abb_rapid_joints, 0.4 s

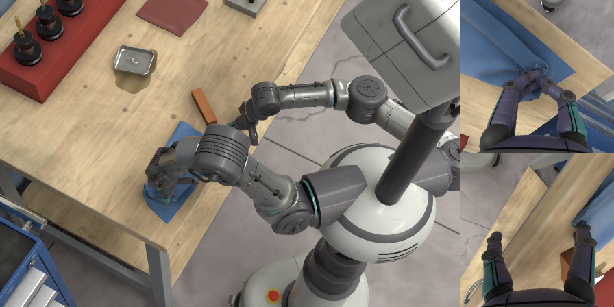R joints 81 -20 90 60 -98 -67 -10, 305 198 894, 5 36 -93, -1 93 36, 83, tips 0 -50 96, 8 50 97, -8 49 97. L joints 170 28 -51 125 -9 -25 -65, 180 393 936, 8 -3 -100, -95 31 -9, 0, tips 0 5 96, 8 -1 97, -8 -2 96. Torso joints 313. Camera -440 510 2334, 43 -18 -88, -29 -96 5
T_ROB_R: MoveAbsJ [81.2,-20.2,90.4,59.9,-98.1,-67.4,-9.9], vmax, fine, tool0;
T_ROB_R: g_MoveTo 83.2;
T_ROB_R: Set_thumb [0.0,-50.0,96.0];
T_ROB_R: Set_index [7.6,49.9,96.9];
T_ROB_R: Set_middle [-7.6,49.1,96.8];
T_ROB_L: MoveAbsJ [169.6,27.7,-50.5,125.3,-9.0,-25.4,-65.3], vmax, fine, tool0;
T_ROB_L: g_MoveTo 0.0;
T_ROB_L: Set_thumb [0.0,4.6,95.7];
T_ROB_L: Set_index [7.6,-1.2,96.5];
T_ROB_L: Set_middle [-7.6,-1.9,96.3];
Set_torso [313.2];

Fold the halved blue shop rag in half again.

T_ROB_R: MoveAbsJ [81.2,-20.3,90.4,59.7,-98.1,-67.6,-9.9], vmax, fine, tool0;
T_ROB_R: Set_thumb [0.0,-49.8,96.1];
T_ROB_R: Set_index [7.6,43.1,98.5];
T_ROB_R: Set_middle [-7.6,49.0,96.9];
T_ROB_L: MoveAbsJ [168.0,29.3,-50.8,124.2,-8.1,-24.2,-67.4], vmax, fine, tool0;
T_ROB_L: Set_thumb [0.0,-11.2,86.4];
T_ROB_L: Set_index [7.6,11.0,89.6];
T_ROB_L: Set_middle [-7.6,10.2,89.8];
